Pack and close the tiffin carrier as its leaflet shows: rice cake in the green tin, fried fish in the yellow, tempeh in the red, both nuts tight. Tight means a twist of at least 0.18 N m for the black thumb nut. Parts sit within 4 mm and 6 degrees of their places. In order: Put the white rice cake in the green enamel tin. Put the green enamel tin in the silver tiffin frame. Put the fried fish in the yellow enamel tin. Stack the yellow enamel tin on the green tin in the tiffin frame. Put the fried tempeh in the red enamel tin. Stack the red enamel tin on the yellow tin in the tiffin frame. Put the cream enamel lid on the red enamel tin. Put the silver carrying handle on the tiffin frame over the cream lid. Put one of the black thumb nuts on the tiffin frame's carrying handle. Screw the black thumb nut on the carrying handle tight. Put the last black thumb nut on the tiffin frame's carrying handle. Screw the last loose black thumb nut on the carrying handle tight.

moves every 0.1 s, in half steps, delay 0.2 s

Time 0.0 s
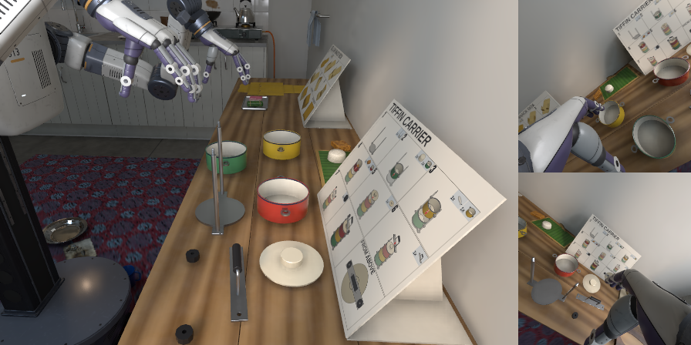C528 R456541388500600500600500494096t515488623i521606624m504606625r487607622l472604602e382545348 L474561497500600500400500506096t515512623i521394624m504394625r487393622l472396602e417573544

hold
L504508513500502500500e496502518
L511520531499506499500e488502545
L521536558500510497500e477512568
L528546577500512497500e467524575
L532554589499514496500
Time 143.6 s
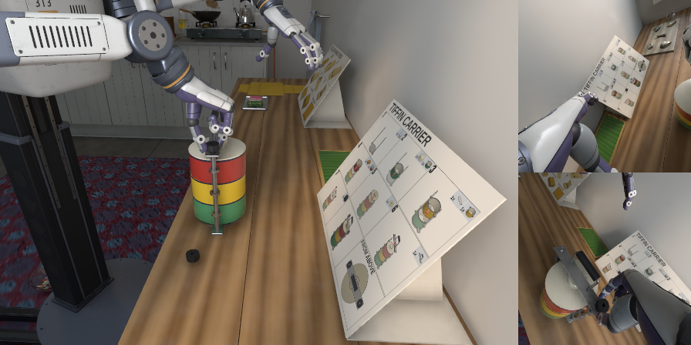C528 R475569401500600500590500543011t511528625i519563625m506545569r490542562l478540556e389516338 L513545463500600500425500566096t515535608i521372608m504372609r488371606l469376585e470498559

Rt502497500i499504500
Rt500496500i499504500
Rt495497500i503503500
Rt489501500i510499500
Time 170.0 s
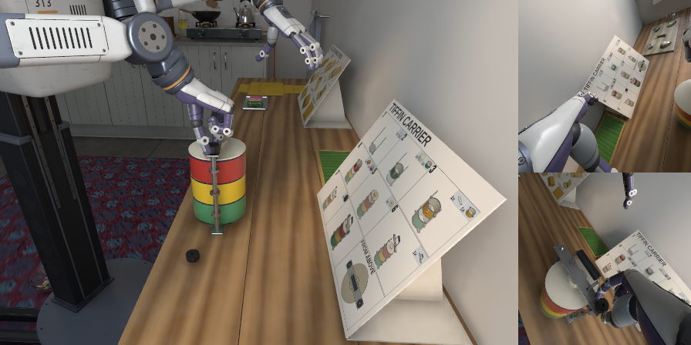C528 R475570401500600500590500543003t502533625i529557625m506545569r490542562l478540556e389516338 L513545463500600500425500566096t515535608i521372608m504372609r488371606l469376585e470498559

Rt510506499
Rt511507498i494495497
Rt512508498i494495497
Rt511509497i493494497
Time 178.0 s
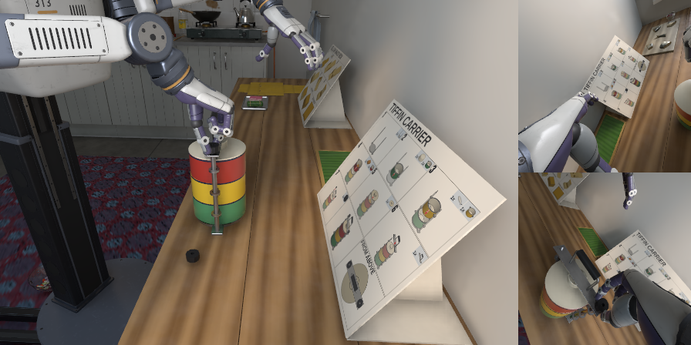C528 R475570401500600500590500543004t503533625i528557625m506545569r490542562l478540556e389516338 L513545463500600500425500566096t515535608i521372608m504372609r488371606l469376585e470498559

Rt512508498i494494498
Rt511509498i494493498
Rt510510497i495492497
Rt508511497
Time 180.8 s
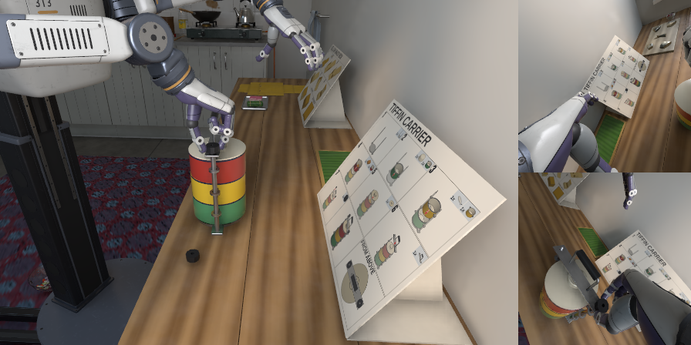C528 R475570401500600500590500543013t516527625i515564625m506545569r490542562l478540556e389516338 L513545463500600500425500566096t515535608i521372608m504372609r488371606l469376585e470498559

Rt487503500i513498500
Rt485507500i515494500
Rt490508500i510492500
Rt498508500i502492499
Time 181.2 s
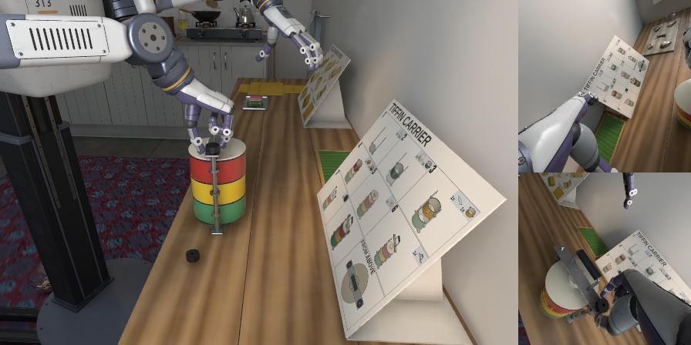C528 R475570401500600500590500543018t512524625i519568626m506545569r490542562l478540556e389516338 L513545463500600500425500566096t515535608i521372608m504372609r488371606l469376585e470498559

Rt505510499i496490498
Rt508511499i494490497
Rt509507499i495493498
Ri495494498
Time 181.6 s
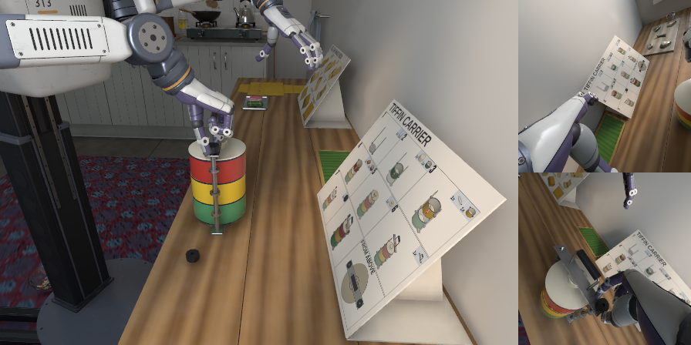C528 R475570401500600500590500543004t501533625i530557625m506545569r490542562l478540556e389516338 L513545463500600500425500566096t515535608i521372608m504372609r488371606l469376585e470498559

Rt510506499i495495498
Rt510507498i494495497
Rt511508498i494494497
Rt511509497i494493497
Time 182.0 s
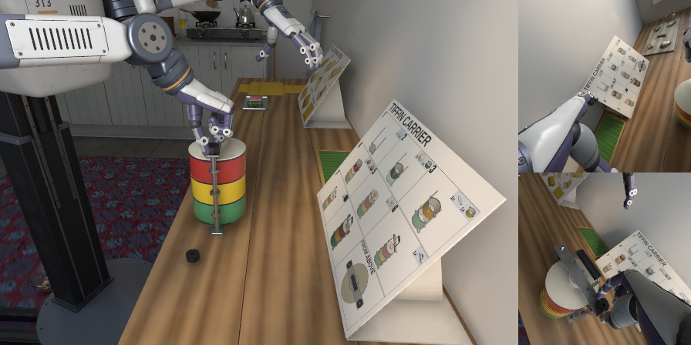C528 R475570401500600500590500543006t504531625i527558625m506545569r490542562l478540556e389516338 L513545463500600500425500566096t515535608i521372608m504372609r488371606l469376585e470498559

Rt510510497i494492497
Rt509511497i495491497
Rt508512497
Rt503500499i498501500
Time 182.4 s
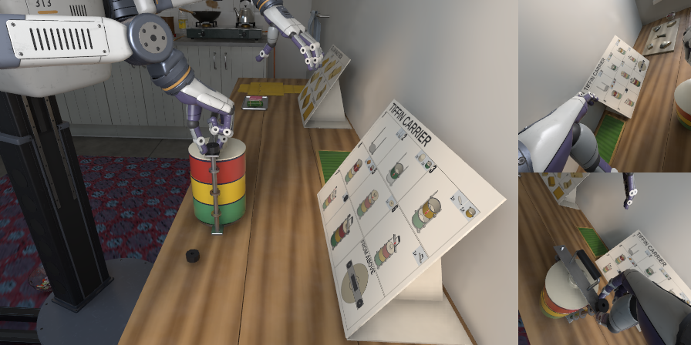C528 R475570401500600500590500543011t512528625i519562625m506545569r490542562l478540556e389516338 L513545463500600500425500566096t515535608i521372608m504372609r488371606l469376585e470498559

Rt502497499i499504500
Rt500496500i499505500
Rt495497500i503503500
Rt489500500i510499500
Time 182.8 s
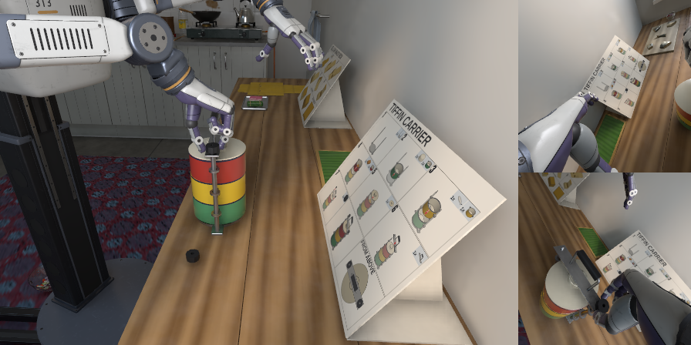C528 R475570401500600500590500543014t517526624i515565626m506545569r490542562l478540556e389516338 L513545463500600500425500566096t515535608i521372608m504372609r488371606l469376585e470498559

Rt484505500i514495500
Rt486507500i512493500
Rt494508500i505493499
Rt503510499i498491498
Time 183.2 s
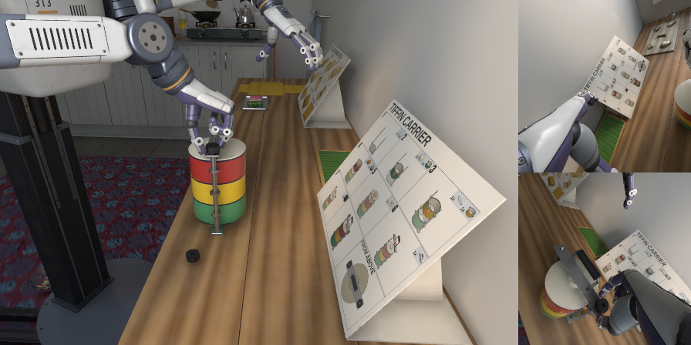C528 R475570401500600500590500543015t506525624i525566626m506545569r490542562l478540556e389516338 L513545463500600500425500566096t515535608i521372608m504372609r488371606l469376585e470498559

Rt508511499i494490497
Rt510508500
hold
Rt510507499i496494498
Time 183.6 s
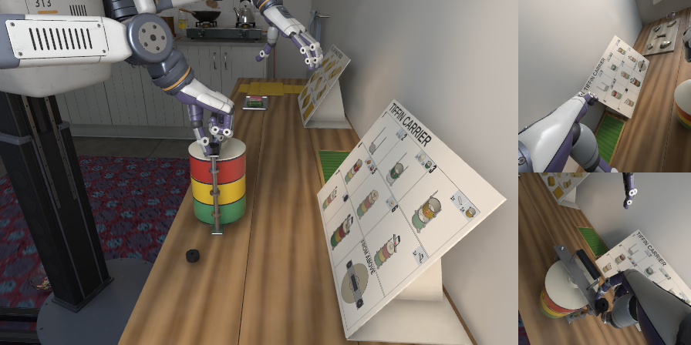C528 R475570401500600500590500543004t501533624i529557625m506545569r490542562l478540556e389516338 L513545463500600500425500566096t515535608i521372608m504372609r488371606l469376585e470498559

Rt510507498i494495498
Rt511507498i493495498
Rt512508498i493494498
Rt512509497i494493497
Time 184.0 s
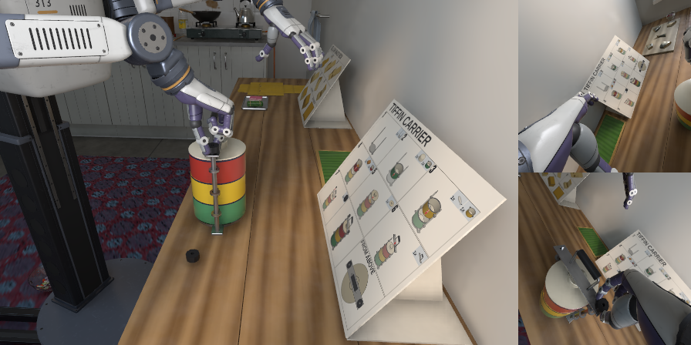C528 R475570401500600500590500543005t503532625i527558625m506545569r490542562l478540556e389516338 L513545463500600500425500566096t515535608i521372608m504372609r488371606l469376585e470498559

R503500497499500499500t511510497i495493497
Rt510511497
R501500496t506510498
Rt504505499i499496499
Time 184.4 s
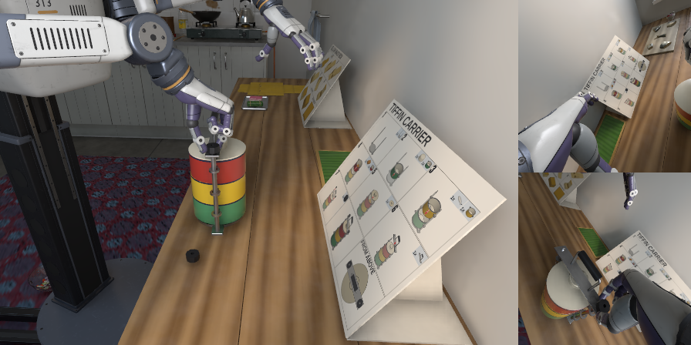C528 R475570401500600500590500543010t512528624i518562625m506545569r490542562l478540556e389516338 L513545463500600500425500566096t515535608i521372608m504372609r488371606l469376585e470498559

Rt503498500i498503500
Rt503495500i498506500
hold
hold
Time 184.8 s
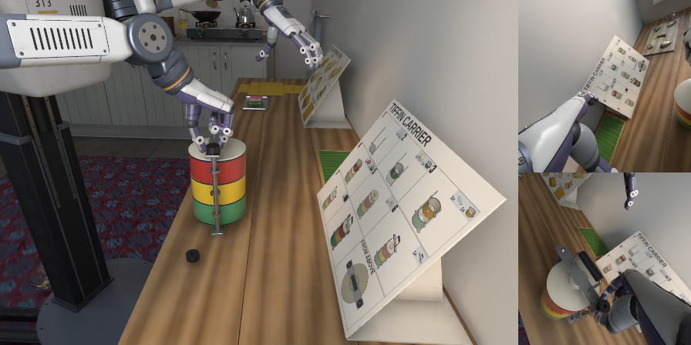C528 R475570401500600500590500543011t515528625i516563625m506545569r490542562l478540556e389516338 L513545463500600500425500566096t515535608i521372608m504372609r488371606l469376585e470498559

Rt499499500i500501500
hold
Rt500501500
Rt499501500i500501500m500499504r500500502l500500501
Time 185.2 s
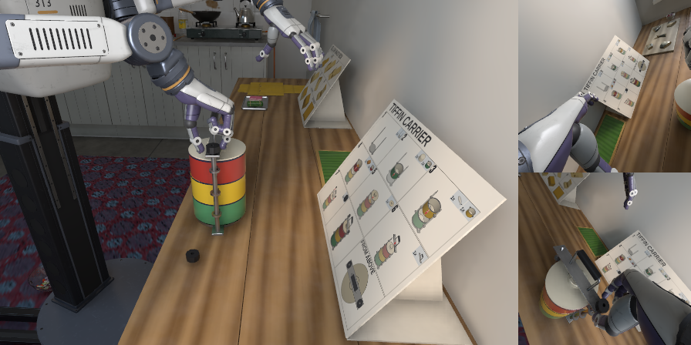C528 R475570401500600500590500543018t517524625i515568625m506545569r490542562l478540556e389516338 L513545463500600500425500566096t515535608i521372608m504372609r488371606l469376585e470498559

Rr499500502l500500502
Rt499503500i500498500m500499504r500499503l501499503
Rt499505500i500496500r500499502
Rt499505500i500496500
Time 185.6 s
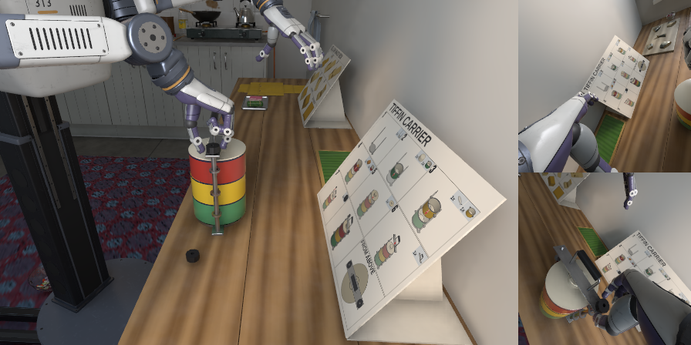C528 R475570401500600500590500543017t516524625i515569625m507544572r490542564l478540557e389516338 L513545463500600500425500566096t515535608i521372608m504372609r488371606l469376585e470498559

Rt499505500i500495500
Rt500500499i500498500
Rt501507498i501494498
R500502500t501516495i502485495m500500497r500500497l500500498
Rt502524492i503478492
Rm500500497r500500497l501500497
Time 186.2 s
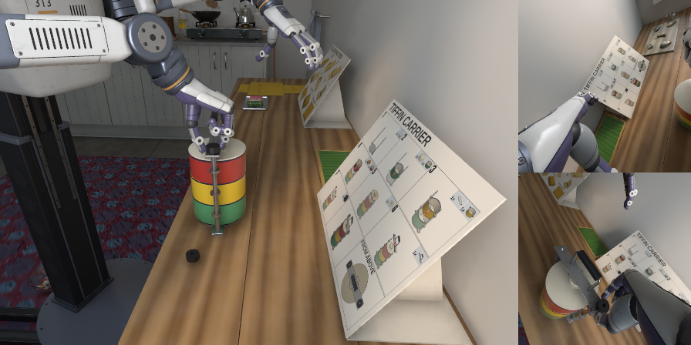C528 R475570401500600500590500543011t515528624i515565625m507543574r490541566l479539559e389516338 L513545463500600500425500566096t515535608i521372608m504372609r488371606l469376585e470498559

Rm500500497r500500497
Rt502522493i504479493m500500497l501501497
Rm500500497r500500497
R500500500500502500500
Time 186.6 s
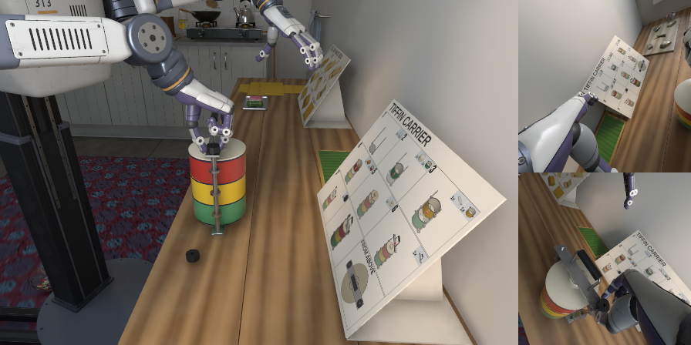C528 R475570401500600500590500543009t515530624i515564625m507544570r490541563l479539557e389516338 L513545463500600500425500566096t515535608i521372608m504372609r488371606l469376585e470498559

R500500500500508500500m500500497r500501497l500500498
R500500500500514500500t501517494i501483494m500500497l500500498
R501500501500516500500t500510497i500490497m500500497r499501497l500500498
R501500501500518500500i501491497m500501498l500501499
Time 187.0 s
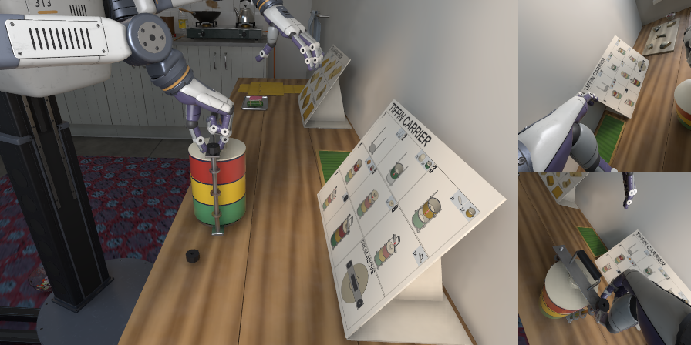C528 R475570401501600500591500541009t515530624i517564625m507544566r491541559l479540554e389516338 L513545463500600500425500566096t515535608i521372608m504372609r488371606l469376585e470498559

R501500499500518500500t502510497r499501499l500501499
R501500499500518500500t503512497i501491497m500501499l500501499
R501498499500518500500i501490497r500502499l500501499
R501498499500518500500t504513497i501488497
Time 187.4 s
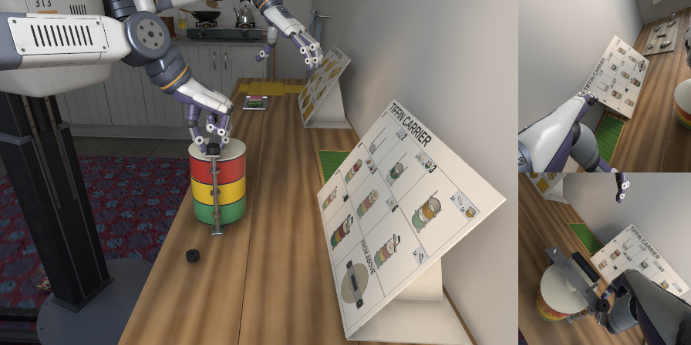C528 R475570401500600500595500531011t514529624i516564625m507544563r490542556l479541552e389516338 L513545463500600500425500566096t515535608i521372608m504372609r488371606l469376585e470498559

R501500499500520500500t505516496i502486496
R501500499500520500500t505518495i502484495
R501500499500520500500t506521493i502483494
R501500499500518500500t506523492i502481493
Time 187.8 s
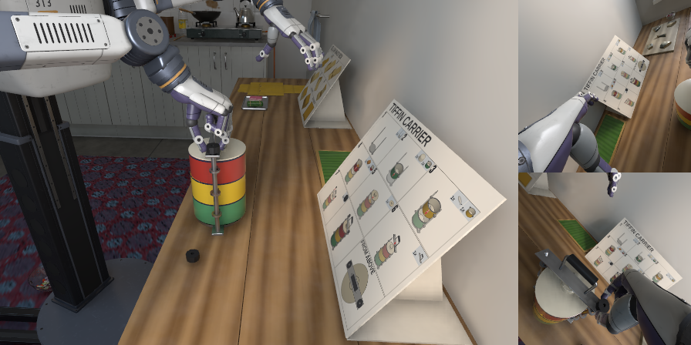C528 R475570401500600500598500521011t513529624i516564625m507545563r490543556l478542551e390517339 L513545463500600500425500566096t515535608i521372608m504372609r488371606l469376585e470498559

R501500499500514500500t507523492
hold
R500500497500506500500
R500500497500506500500
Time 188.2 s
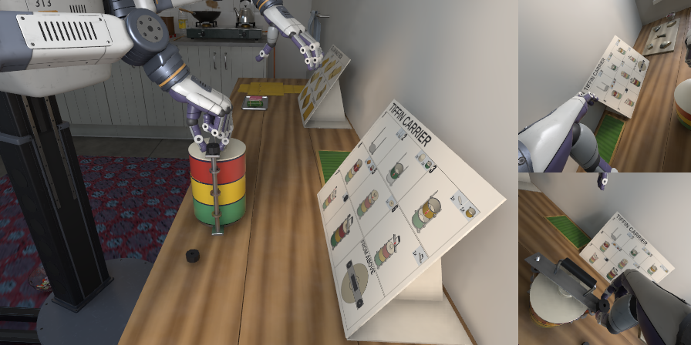C528 R475570401500600500600500508010t513529624i515563625m507545563r490544556l478542551e392517339 L513545463500600500425500566096t515535608i521372608m504372609r488371606l469376585e470498559

R501500499500508500500
R501500499500508500500
R501500499500508500500
R501500499499506501500t508523492
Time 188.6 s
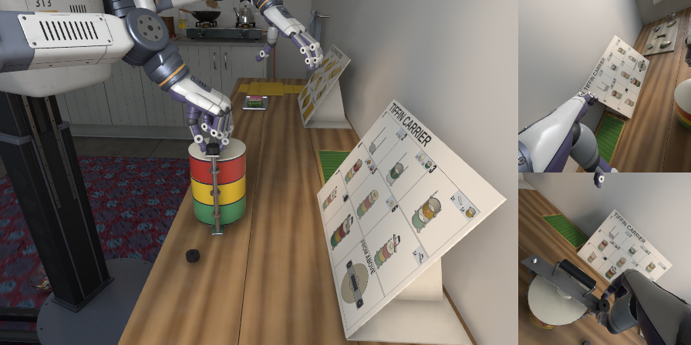C528 R475570401500600500600500505010t513529624i515563625m507545563r490544556l478542551e392517340 L513545463500600500425500566096t515535608i521372608m504372609r488371606l469376585e470498559

R501500499499506501500
R501500499500506500500
R500500497500508500500
R500500497500508500500t509523492
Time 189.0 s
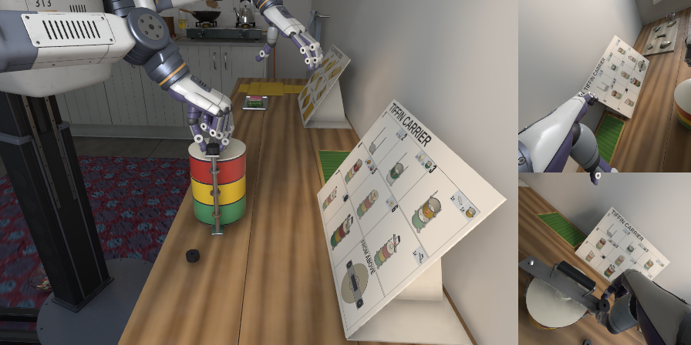C528 R475570401500600500600500501010t513529624i515563625m507545563r490544556l478542551e393517340 L513545463500600500425500566096t515535608i521372608m504372609r488371606l469376585e470498559

R501500499500508500500
R501500499500508500500
R501500499500506500500
R501500499500506500500
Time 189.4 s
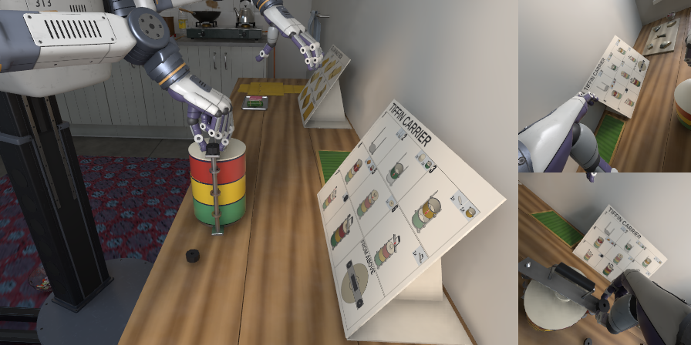C528 R475570401500600500600500496010t513529624i515563625m507545563r490544556l478542551e393517340 L513545463500600500425500566096t515535608i521372608m504372609r488371606l469376585e470498559

R501500499500508500500
R500500500500508500500
R500500500500508500500t510523492
R501500499500506500500
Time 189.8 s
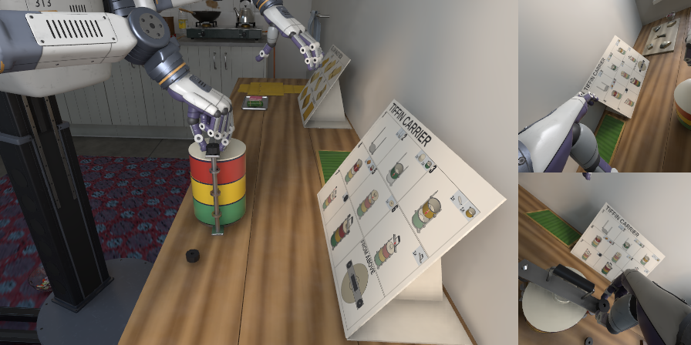C528 R475570401500600500600500492010t513529624i515563625m507545563r490544556l478542551e394517341 L513545463500600500425500566096t515535608i521372608m504372609r488371606l469376585e470498559

R501500499500506500500
R501500499500508500500
R501500499500508500500
R501500499500508500500
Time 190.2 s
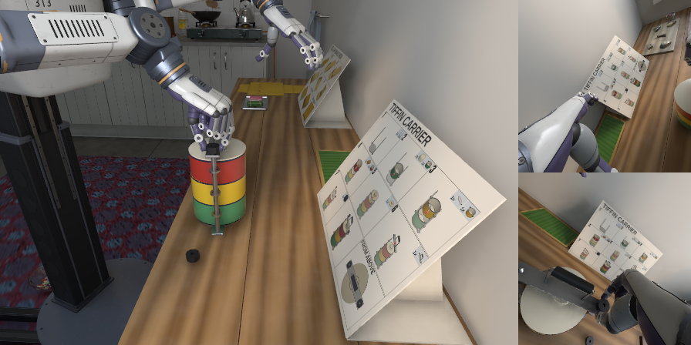C528 R475570401500600500599500489010t514529624i515563625m507545563r490544556l478542551e395517341 L513545463500600500425500566096t515535608i521372608m504372609r488371606l469376585e470498559

R501500499500508500500
hold
R501500499500506500500
R501500499500508500500
